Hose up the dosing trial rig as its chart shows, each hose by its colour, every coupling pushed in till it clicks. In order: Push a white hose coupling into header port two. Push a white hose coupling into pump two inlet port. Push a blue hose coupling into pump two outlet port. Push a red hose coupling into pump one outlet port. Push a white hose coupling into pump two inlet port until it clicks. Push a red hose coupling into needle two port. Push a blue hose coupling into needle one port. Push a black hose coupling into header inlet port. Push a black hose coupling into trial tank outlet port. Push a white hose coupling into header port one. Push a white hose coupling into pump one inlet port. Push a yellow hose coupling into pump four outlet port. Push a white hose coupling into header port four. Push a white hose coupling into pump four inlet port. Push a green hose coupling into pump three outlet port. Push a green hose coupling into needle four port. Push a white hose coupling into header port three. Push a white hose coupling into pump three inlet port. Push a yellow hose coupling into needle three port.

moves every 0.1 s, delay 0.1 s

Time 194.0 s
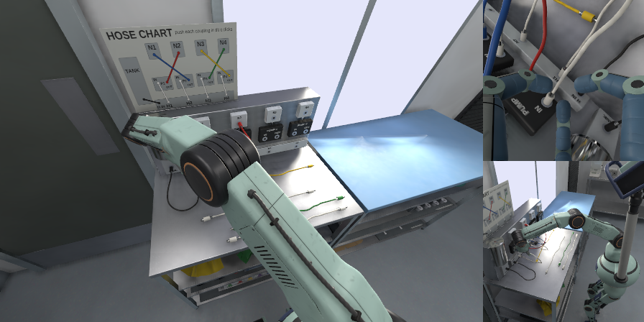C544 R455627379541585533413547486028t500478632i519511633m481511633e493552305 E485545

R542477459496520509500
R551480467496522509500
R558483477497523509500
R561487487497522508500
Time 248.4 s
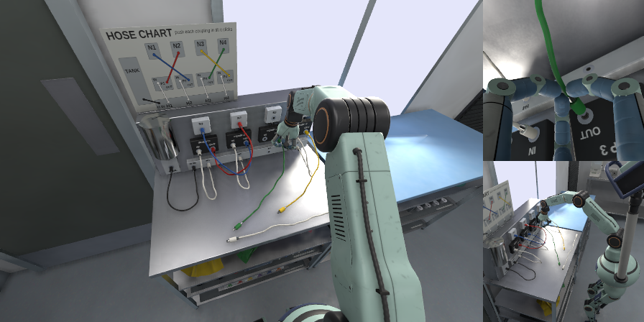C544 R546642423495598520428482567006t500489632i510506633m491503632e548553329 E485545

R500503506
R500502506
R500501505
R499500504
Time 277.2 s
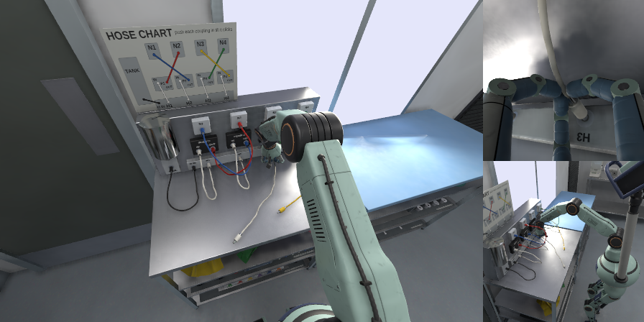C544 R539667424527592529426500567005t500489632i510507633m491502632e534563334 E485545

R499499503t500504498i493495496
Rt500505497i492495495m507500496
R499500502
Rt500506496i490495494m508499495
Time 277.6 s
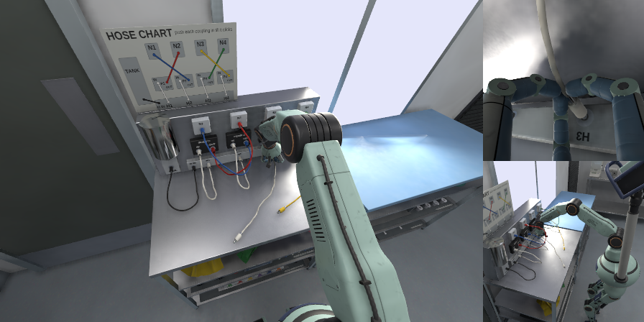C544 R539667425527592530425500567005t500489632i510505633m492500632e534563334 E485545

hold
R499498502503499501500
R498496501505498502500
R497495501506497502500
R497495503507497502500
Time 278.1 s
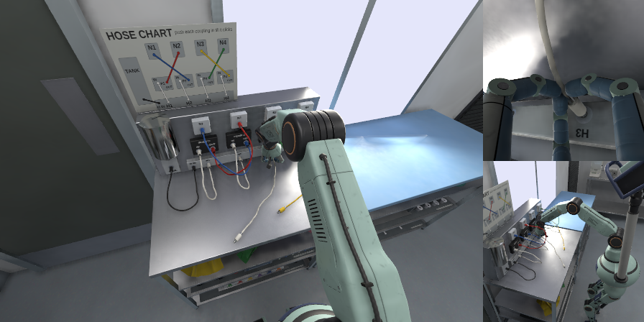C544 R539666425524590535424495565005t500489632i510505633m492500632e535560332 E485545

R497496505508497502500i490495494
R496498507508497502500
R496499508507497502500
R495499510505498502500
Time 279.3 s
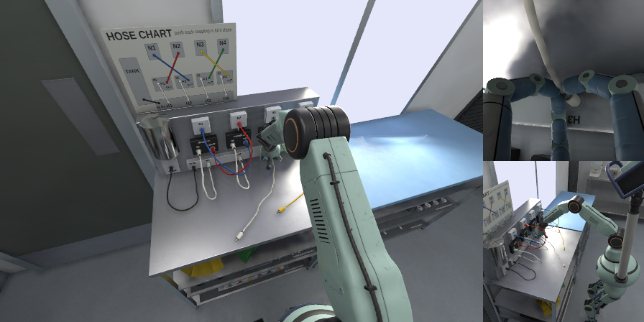C544 R536665429519586548421484559005t500488632i512501632m492497630e535558332 E485545

R501501507
R501499507
R498499507
R496500506
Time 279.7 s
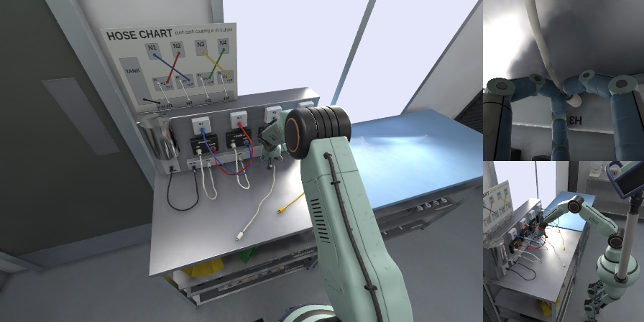C544 R537665429519586548421485560005t500488632i512501632m493498630e535558332 E485545

R495500506
R496500506
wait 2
R498500503t500505497i491498495m504501497
R499500499t500499499i498502498m497505500
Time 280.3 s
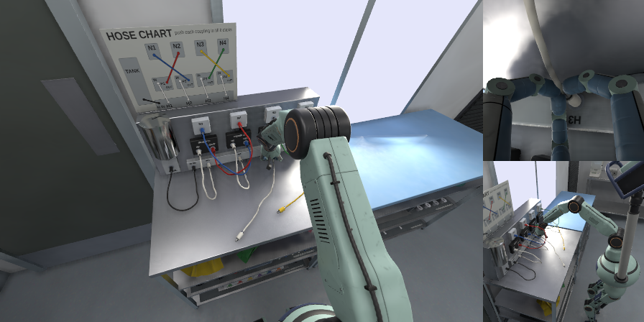C544 R536664429519586548421484559005t500488632i512501632m492498630e535558331 E485545

R501499496497501499500t500492501i506507500m490509502
R502497493494502498500t500490502i507510501m488510503
R503496489491504498500t500491501i506510500m491510502
R504495488490504497500i504505501m496506501
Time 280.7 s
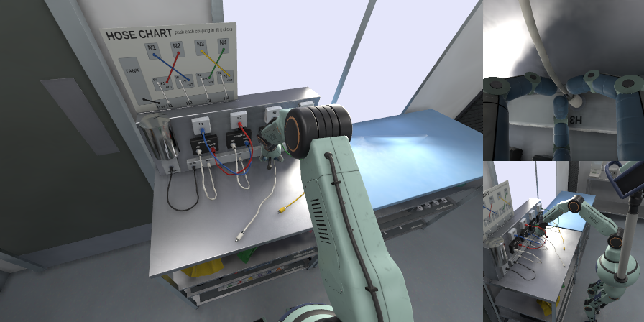C544 R538664425522589541423491563025t500479633i518510632m482508632e535557330 E485545

R502497493493502498500t500499499i501502500
hold
R500500500t500501500
hold
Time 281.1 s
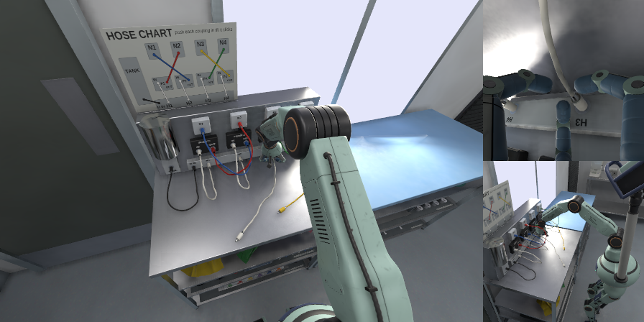C544 R538663423524591535424496564028t500478632i519512633m481511633e535557331 E485545

R500498499500499500500
R498493493499494501500
R497487486498487502500
R496483476497480503500
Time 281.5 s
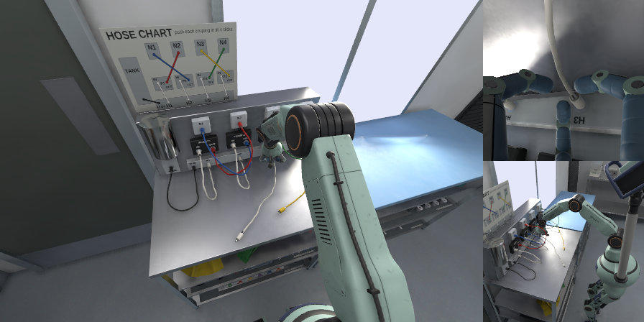C544 R537659419518592536416496554028t500478633i519512633m481511633e536552328 E485545

R494481466496476503500
R493480455494473504500
R492483447493472504500
R492486443493472503500
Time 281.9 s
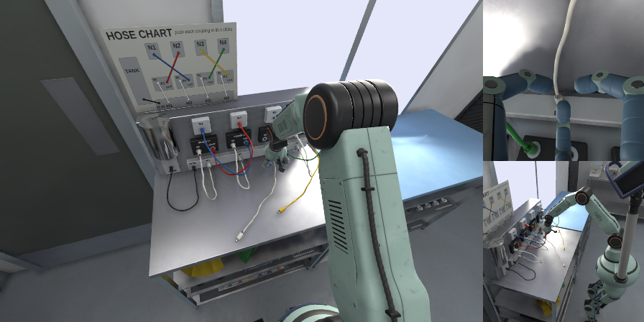C544 R534652402502594533403494522028t500478633i519512632m481511633e540537315 E485545

R491489442493472502500
R489492441492472502500
R487494442492472501500
R484496444493471500500
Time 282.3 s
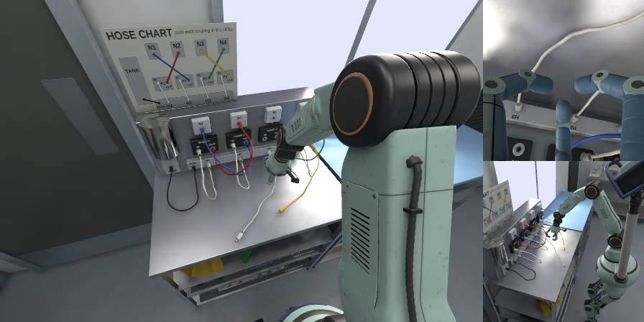C544 R529648374488597521403493477028t500478633i519512632m481511633e542526302 E485545

R481497445493469499500
R479498450493468499500
R477499456494468499500
R475500462495468498500
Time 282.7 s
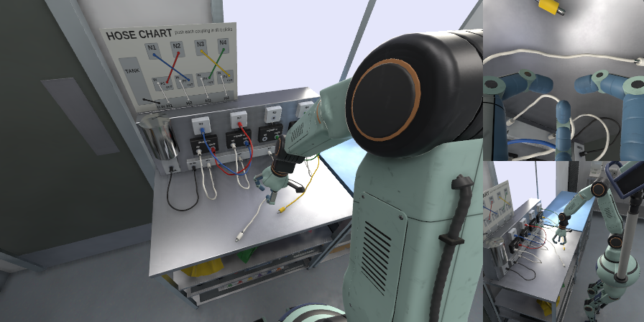C544 R519648352485599507424492435028t500478633i519512632m481511633e540521293 E485545

R474501466496468497500
R474503469496468498500
R473505471496468498500
R474509475497470498500
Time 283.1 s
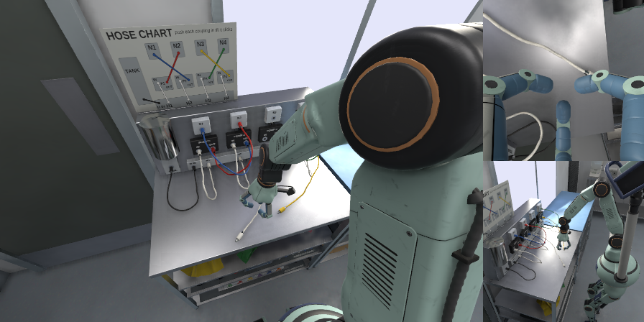C544 R509649340488599496457492410028t500478633i519512632m481511633e536520291 E485545

R476512479498473498500
R479517484499477498500
R482522488499481499500
R488523493500488499500
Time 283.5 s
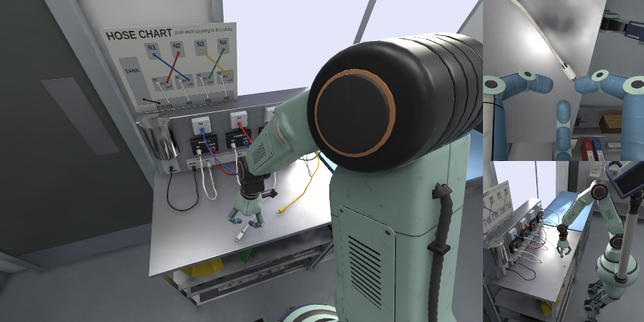C544 R500656332494599491491491401028t500478633i519512632m481511633e529523294 E485545

R494521497500494500500
R498513499
hold
R500500500500500500500
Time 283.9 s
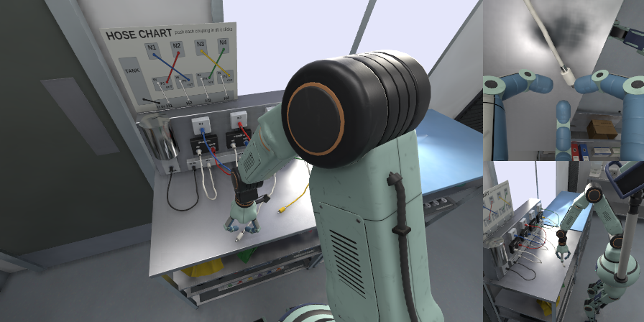C544 R498662331494599491497491401028t500478633i519512632m481511633e526526298 E485545

hold
R501501501
R502510504500503500500
R504520507501505500500
R503525507501505500500
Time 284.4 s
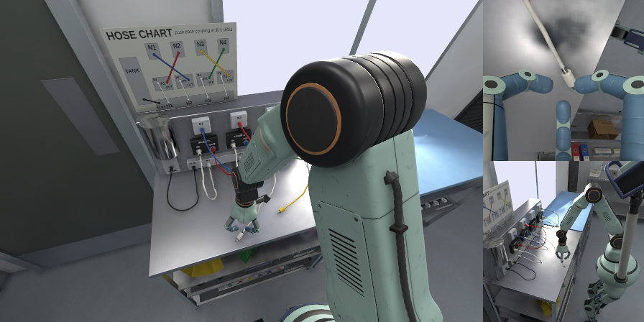C544 R499665333494599491494490401028t500478633i519512632m481511633e524529302 E485545

R502525505500504500500
R501521502
R500516500
R500508499
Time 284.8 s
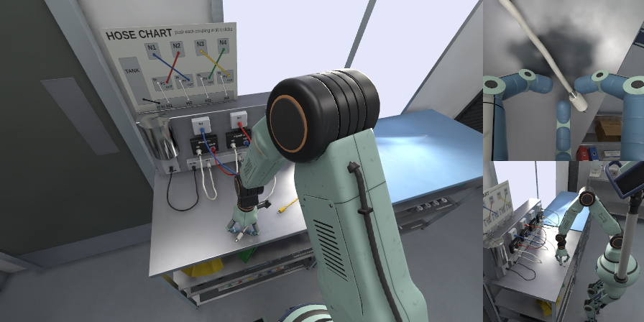C544 R500676334494599491490491401027t500479631i519512632m481511633e522535308 E485545

hold
Rt500498502i500499500
Rt500498503
Rt500502502i497497500m504498500
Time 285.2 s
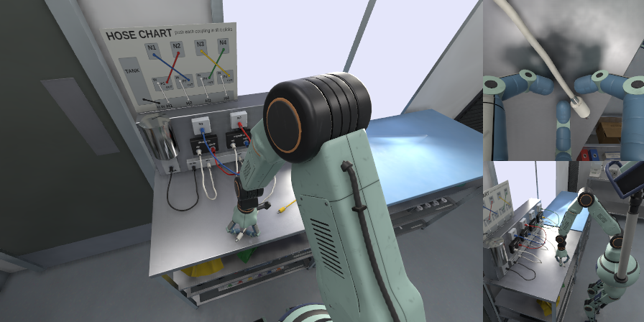C544 R500676335494600492490492401027t500479631i519511632m481511633e522535308 E485545

hold
Rt500503502i496498501m504498500
Rt500502502i496498501m504497500
Rt500502502i496498501m504497500
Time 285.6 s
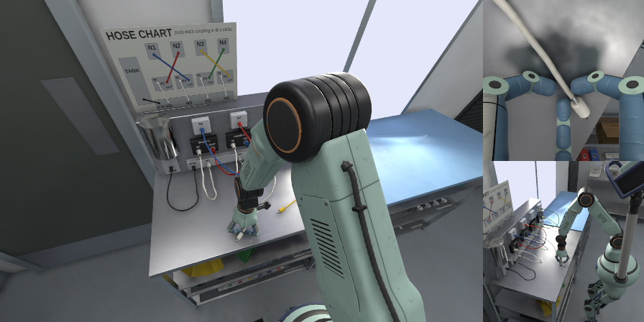C544 R500676335494600492490492401016t500484631i514508632m486508633e522535308 E485545

Rt500502502i496498501m504498500
Rt500502502i496498501m505498500
Rt500502502i496498501m505498500
Rt500503501i496497500m505498499
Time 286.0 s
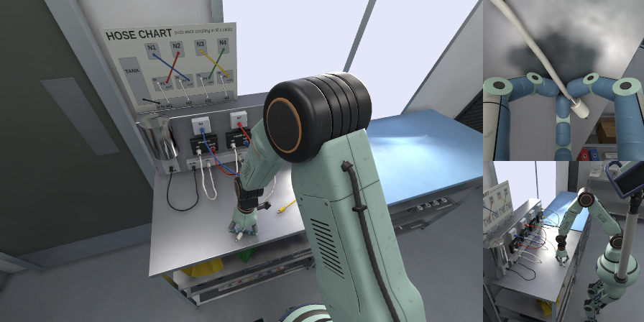C544 R500676335494599492490491401010t500486632i511507633m489506634e522535308 E485545

Rt500504501i499499500m506497499
Rt500499501m506497499
Rm506497499
Rm506497499
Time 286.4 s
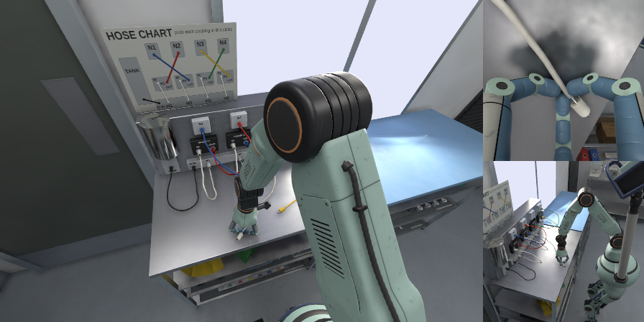C544 R500676334494599492490491401008t500486632i512506633m492504634e522535308 E485545

Rt500499500m502500498
Rt500502499i495498497m505498496
Rt500505498i492497495m508497494
R500503500t500506497i491495494m510495493
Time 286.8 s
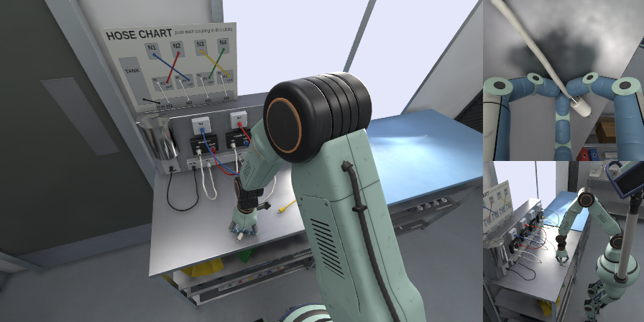C544 R500676334494599492490491401006t500488631i511506632m492504632e522535308 E485545

hold
R500501500t500504498m509496494
R500498500i491496495
R501494500500501500500
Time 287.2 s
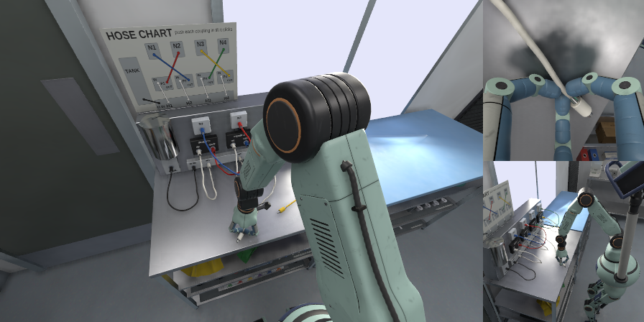C544 R500676334494599492490491401005t500488631i511505632m493503632e522535308 E485545

R504485499500503500500t500503499i492497496m507497495
R508476499500506500500t500501500i495498498m505498497
R514468504500513500500i495499498m504499498
R519464510499521501500
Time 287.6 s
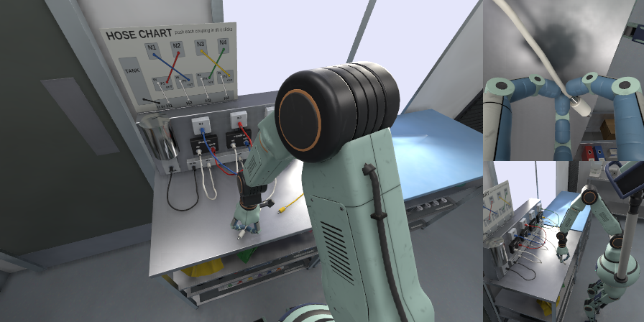C544 R504664335492599493475491404006t500488631i512505632m492503633e527528302 E485545

R522465517499529501500i494498497m505499497
R523469523499533501500t500502499i493498497m506498496
R522474526499534501500t500503498i493497496m507498495
R521479528499534501500i492497496m508497495
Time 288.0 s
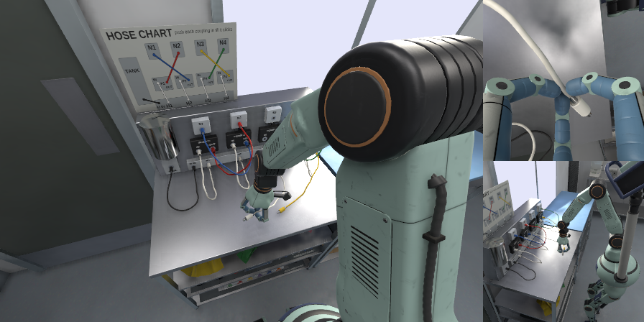C544 R513652344487599496437489423006t500488631i512505632m492503633e536522295 E485545

R520482529499535501500t500504498i491496495m509497494
R519485530500535501500t500505497i490496494m509496493
R519487533500535501500
R519489534500534501500
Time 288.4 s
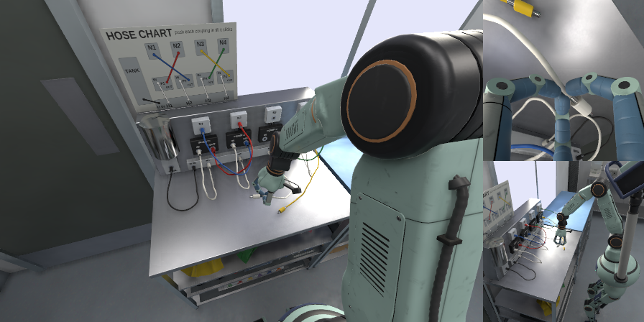C544 R522645360484599503405486472005t500489631i511505632m493502632e541522296 E485545

R518491536501534501500
R517494538501534501500
R517496542502534501500
R516497545502534500500
